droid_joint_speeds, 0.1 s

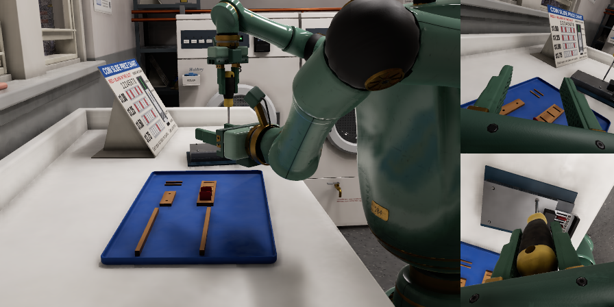R joints 109 102 -78 108 -141 142 19, 318 -554 194, 1 0 -100, -93 -36 -1, 33. L joints 112 19 -129 121 -33 -57 -24, 457 -98 170, 42 -91 0, -91 -42 0, 58. Torso joints 270. Base. Camera 646 770 355, -23 -94 -25, -97 25 -2

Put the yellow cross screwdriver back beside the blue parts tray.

[-0.98, -0.02, 1.10, -0.10, 0.14, 0.10, -0.09, 1.00, 0.10, 0.01, 0.03, 0.06, 0.08, 0.01, -0.03, 0.47, -0.028, 0.000, 0.000, 0.00]
